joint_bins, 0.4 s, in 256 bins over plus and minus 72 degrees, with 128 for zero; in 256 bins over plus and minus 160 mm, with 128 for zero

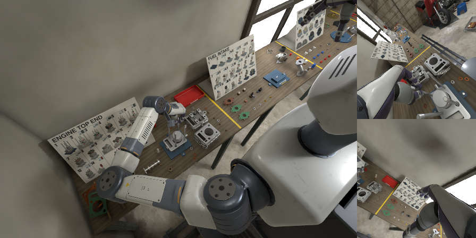R joints 51 121 4 122 126 -89 29, 275 -358 622, 0 0 -100, 100 0 0, 96, tips 15 -12 123, 21 106 124, 4 106 125, -13 107 122, -28 104 102. L joints 57 41 -68 102 90 -65 -41, 476 74 192, 0 0 -100, 5 100 0, 3, tips 15 -37 125, 23 -53 125, 5 -56 125, -10 -42 57, -22 -42 52. Torso joints 829. Base. Camera 87 344 950, 44 -31 -84, -58 -82 0

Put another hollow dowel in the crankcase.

128 128 128 128 128 128 128 255 128 128 128 128 128 128 128 128 128 128 128 128 128 128 128 128 128 128 128 128 128 128 0 127 129 128 128 128 128 128 127 129 128 128 128 128 128 128 128 128 128 128
